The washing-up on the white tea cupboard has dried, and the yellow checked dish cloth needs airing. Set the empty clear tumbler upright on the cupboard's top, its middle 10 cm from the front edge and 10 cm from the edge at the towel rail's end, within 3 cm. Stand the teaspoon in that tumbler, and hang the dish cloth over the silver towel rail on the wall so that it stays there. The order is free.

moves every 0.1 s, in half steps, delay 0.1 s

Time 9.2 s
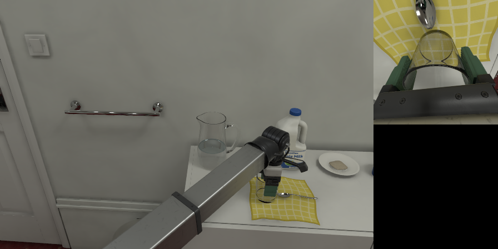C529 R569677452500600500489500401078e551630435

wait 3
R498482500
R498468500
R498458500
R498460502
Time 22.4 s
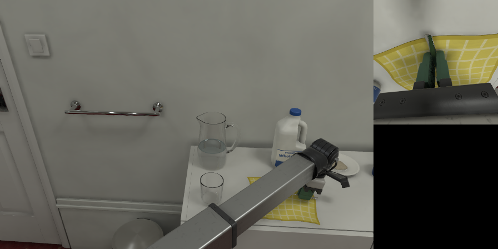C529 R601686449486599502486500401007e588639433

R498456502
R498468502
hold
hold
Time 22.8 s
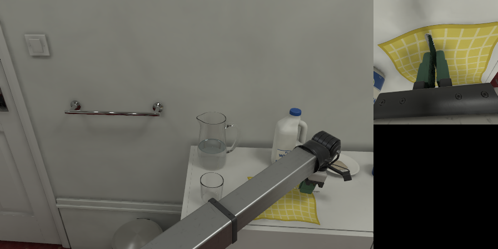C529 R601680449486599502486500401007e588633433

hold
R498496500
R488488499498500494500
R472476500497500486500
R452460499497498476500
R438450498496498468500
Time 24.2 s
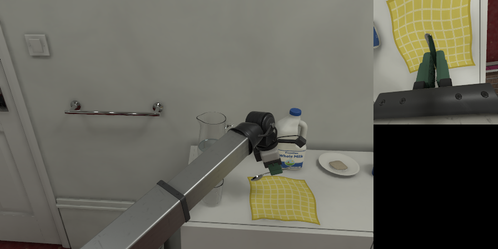C529 R572656448540592496488501401007e535615433

R428442500494498462500
R428446500494498462500
R422456499496500464500
R412468501496500464500
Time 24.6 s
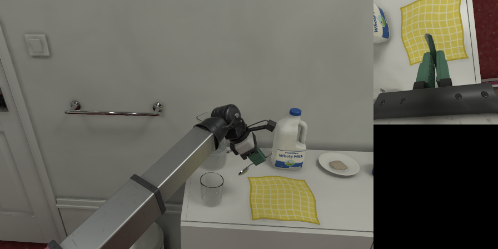C529 R557644448563577493489500401007e511611433

R404482502494500464500
R404500504494498466500
R420522503496498474500
R446548503
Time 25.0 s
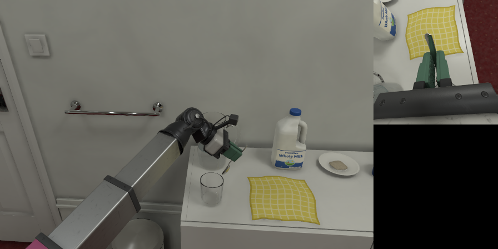C529 R538641448581559491490500401007e485617432

R470564502
R480572503
R484568503
R486562501
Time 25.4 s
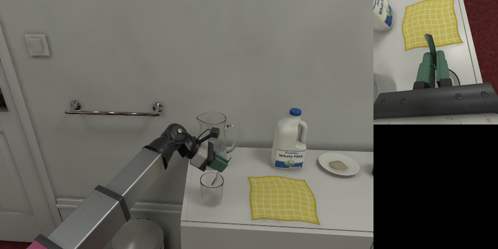C529 R530653448584554491490499400007e476630432

R490550501
R494536502
R498520502
R498508500
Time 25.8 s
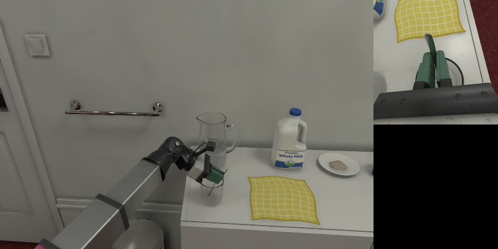C529 R528664449584554491490499400007e474639432

hold
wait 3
R500498500
R500500500
hold
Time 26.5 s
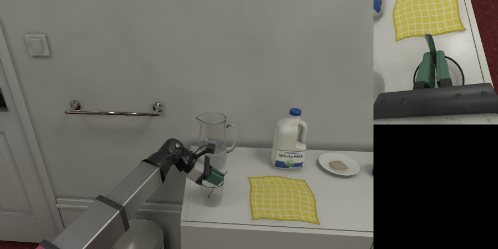C529 R528665449584554491490499400007e474640432

hold
hold
R500498500500500498510
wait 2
R500498502
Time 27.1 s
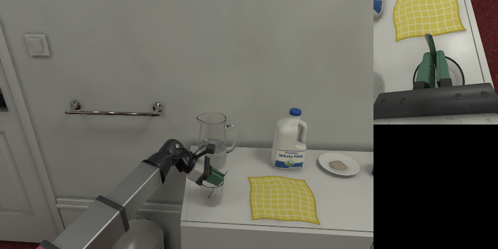C529 R528665449584554491490500400007e474641432

hold
hold
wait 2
R500472500
R502446500500500502500
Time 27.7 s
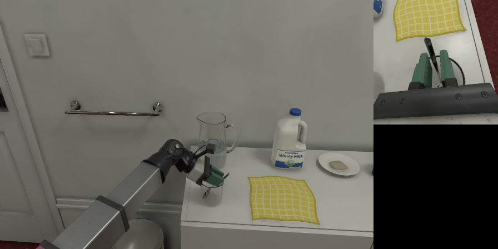C529 R528665449584553491490499400017e474641432

R510430497502500506500
R523430491501502510500
R533450488503502520500
R537476488504500532500
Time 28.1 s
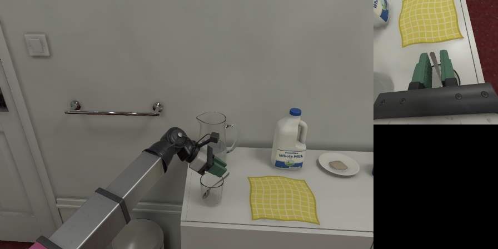C529 R530653448582557491490500401017e477629431

R543494487506500536500
R547504485504500538500
R549508483504502538500
R549512483504502536500
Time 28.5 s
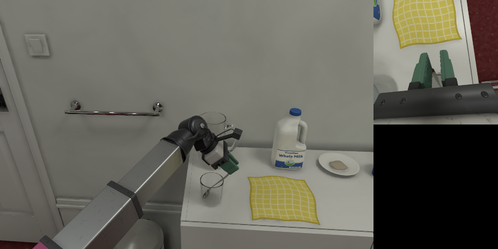C529 R539651445565575493489500401017e493619429

R551518483506502536500
R555526481506502538509
R563538478504500538500
R572550476504500536508
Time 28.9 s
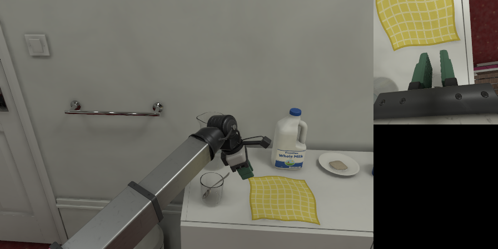C529 R550655441543590495488500401026e513616425

R576560474504502536500
R576566474506502538507
R570568476506502536500
R563566478504500532500
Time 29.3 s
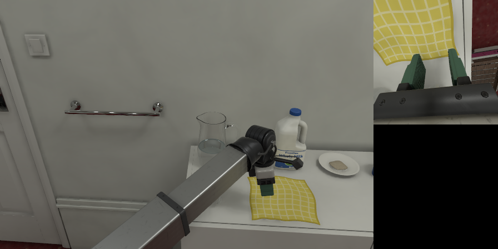C529 R565668436517599498487500401041e539623421

R547562485503500522500
R535552488501500512500
R522548493
R516542495
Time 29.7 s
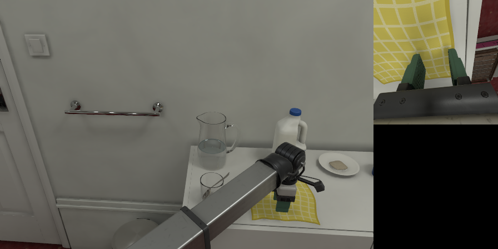C529 R576681432499600500487500401041e557634417

R508526496
hold
hold
hold
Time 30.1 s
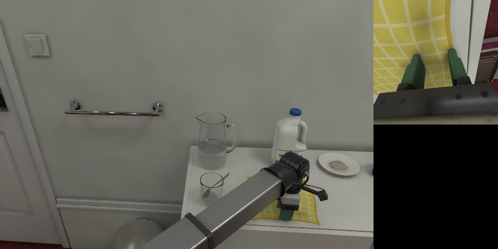C529 R579687431499600500487500401041e559640416

hold
hold
hold
R496496504
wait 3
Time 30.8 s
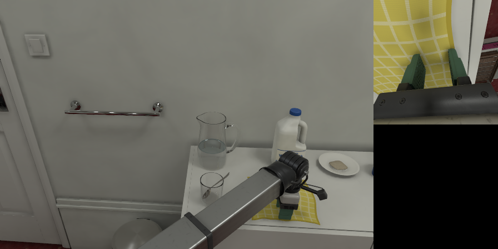C529 R578687432499600500487500401041e559639417

hold
R498500500
R498502500500500500494
hold
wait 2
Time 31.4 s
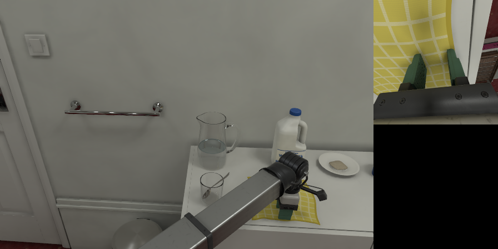C529 R578688432499600500487500401035e559640416

R500498500500500500493
hold
R498500500
R498500502
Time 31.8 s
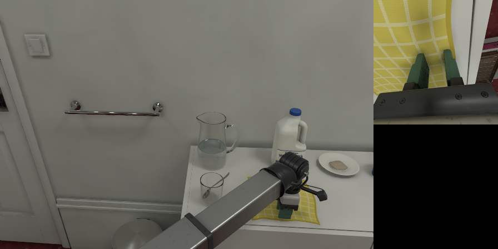C529 R579688432499600500487500401028e559640416

R498500502500500500493
R498502502
hold
hold
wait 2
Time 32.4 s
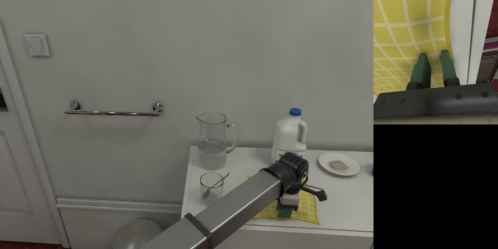C529 R578688432499600500487500401021e559640417

R498502500
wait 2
R498504502
R498504502500500500490
R498502500500500500490
R498502500500500500490
R498504502500500500503
R498502502500500500496
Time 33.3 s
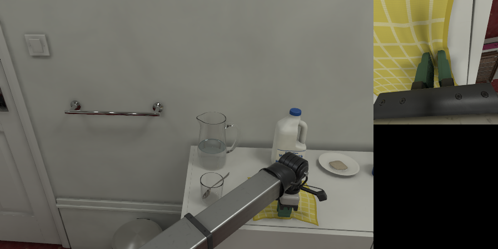C529 R578688432499600500487500401011e559640417

hold
hold
R498504500
R500504502502500500504
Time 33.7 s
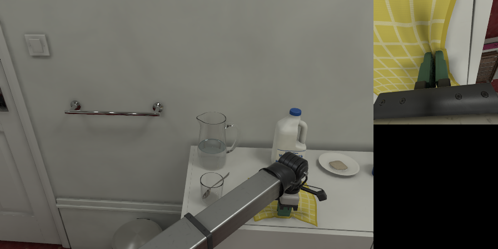C529 R578688432500600499487499401005e559640417

hold
R498502500500500500495
R498502500
R498504500
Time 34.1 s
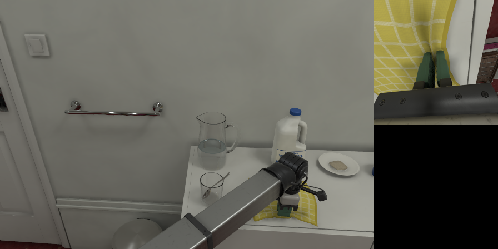C529 R578688432500600500487500401007e559640417

hold
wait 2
R500474506502500500500
R499446512506500500500
R499416520508500498500
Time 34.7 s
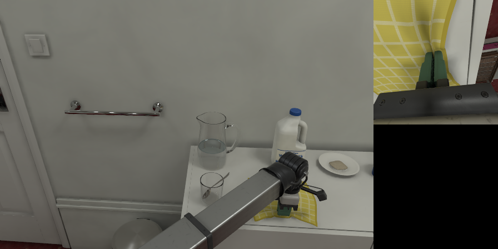C529 R578687432499600500487500401002e559639417

R499398522510500499500
R496384526512500499500
R493382524514500499500
R488382525516500497500
